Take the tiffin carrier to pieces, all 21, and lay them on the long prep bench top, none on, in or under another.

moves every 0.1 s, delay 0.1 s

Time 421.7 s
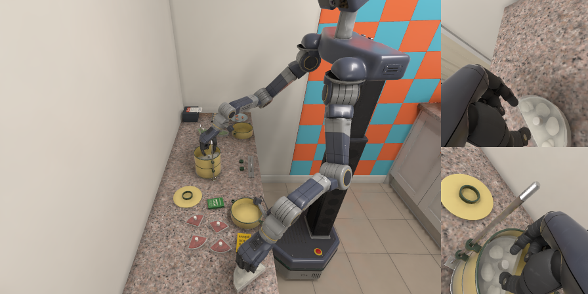C536 R479684488500600500408500462014t515526624i515568626m507543575r490540566l479539560e556640557 L517693350500600500588500548019t515477624i515429625m506457574r490460566l479461560e602651408

R501505501
R501501501
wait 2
Rt500501500i500499500
R501500500t500505499i500495499m500500499r500500499l500500499
Rt500503500i500496500r500499500l501500500
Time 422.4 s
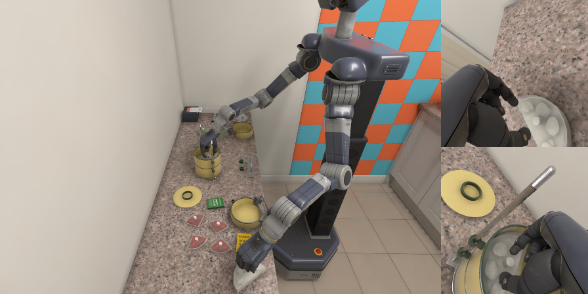C536 R479686488500600500408500461014t515527624i515568626m507543575r490540566l479539560e557640557 L517693350500600500588500548019t515477624i515429625m506457574r490460566l479461560e602651408

Rt500505500i500495500r500499500
Ri500496500r500500501
Rt500504500i500495500m500500501
Rt500504500i500495500
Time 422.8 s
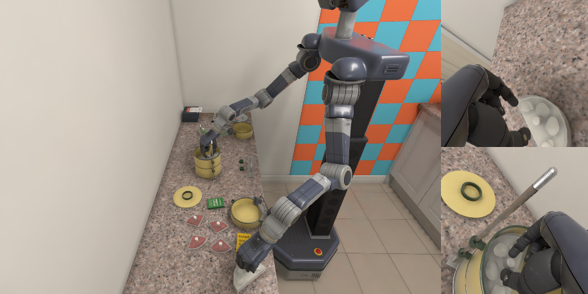C536 R479686488500600500408500461006t515532624i515562625m507543574r490540566l479539560e557640557 L517693350500600500588500548019t515477624i515429625m506457574r490460566l479461560e602651408

Rt500504500i501495500
Rt500504500i500500499
Rt500505498i501493498m500501499r500500499
Rt501511496i502487496m500500497r500500497l500500497
Rt501516494i503481493
